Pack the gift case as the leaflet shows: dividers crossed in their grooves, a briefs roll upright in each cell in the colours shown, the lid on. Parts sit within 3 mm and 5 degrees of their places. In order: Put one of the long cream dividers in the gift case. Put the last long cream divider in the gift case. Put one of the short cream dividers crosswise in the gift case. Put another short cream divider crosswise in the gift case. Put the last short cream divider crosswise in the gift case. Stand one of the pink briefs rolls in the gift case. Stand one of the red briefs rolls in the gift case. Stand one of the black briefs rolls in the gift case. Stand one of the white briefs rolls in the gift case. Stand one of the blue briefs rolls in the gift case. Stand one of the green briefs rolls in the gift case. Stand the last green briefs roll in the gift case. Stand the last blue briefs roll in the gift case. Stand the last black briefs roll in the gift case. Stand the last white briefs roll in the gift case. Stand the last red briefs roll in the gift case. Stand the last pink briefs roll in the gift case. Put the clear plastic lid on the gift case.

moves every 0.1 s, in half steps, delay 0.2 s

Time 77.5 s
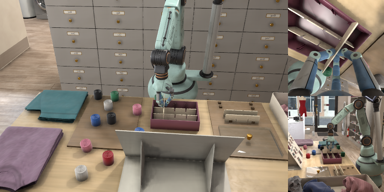C531 R526682530508600497401508510001t500490646i506505645m494505645e543563594

R501510501
R501508501
R500508500
R500510500
R500510500
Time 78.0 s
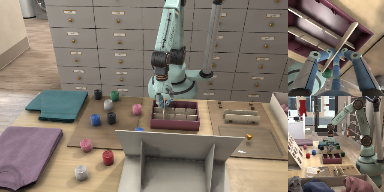C531 R526685530508600497401508510001t500490646i506505645m494505645e542564592

R500508500
R500508500
R500510500
R500510500
R500510500
